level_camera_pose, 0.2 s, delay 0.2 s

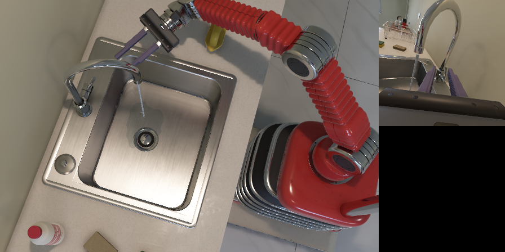R -135 1211 532, -74 19 -64, -67 -21 71, 37. Camera 2299, 5 96 27, 100 -5 0
R466803383426519436433479571037

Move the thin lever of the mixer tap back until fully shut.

R448812376423516438436472572028
